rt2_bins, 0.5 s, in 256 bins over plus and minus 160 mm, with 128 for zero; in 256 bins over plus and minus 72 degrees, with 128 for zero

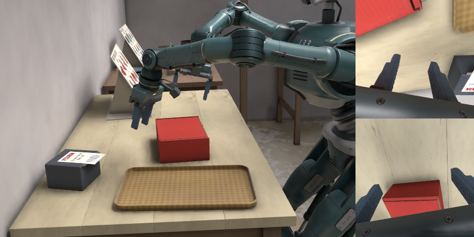R 453 -218 141, 24 1 -97, -97 -1 -24, 110. L 632 69 130, 28 -12 -95, 54 84 5, 46. Base. Camera 579 1367 538, -5 -95 -30, -100 6 -4

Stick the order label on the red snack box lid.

0 129 93 130 128 128 128 0 159 194 125 169 98 66 185 128 128 128
